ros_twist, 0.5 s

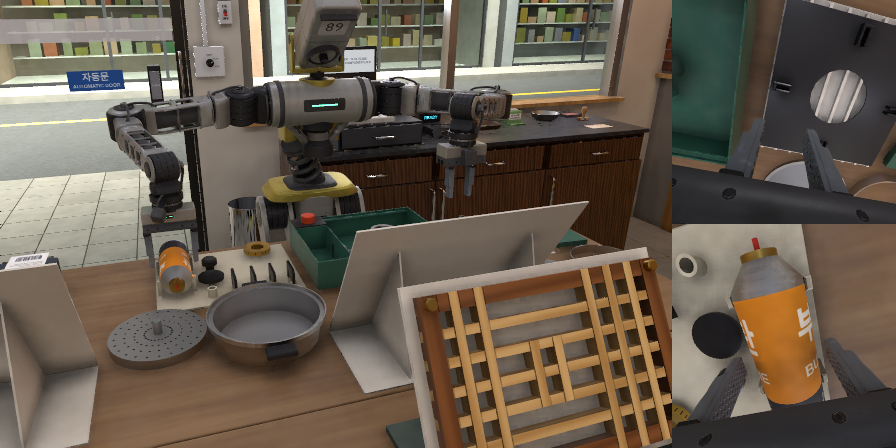R 390 -442 55, 0 0 -100, -1 -100 0, 82. L 423 247 145, 0 0 -100, 1 100 0, 40. Base. Camera 1559 -443 564, -89 29 -36, 31 95 -1

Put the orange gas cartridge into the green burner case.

right_twist: {linear: {x: 0.000, y: -0.001, z: 0.004}, angular: {x: 0.00, y: 0.00, z: 0.00}}
right_gripper: {position: 0.050}
left_twist: {linear: {x: 0.000, y: 0.000, z: 0.000}, angular: {x: 0.00, y: 0.00, z: 0.00}}
left_gripper: {position: 0.040}
cmd_vel: {linear: {x: 0.000, y: 0.000}, angular: {z: 0.000}}
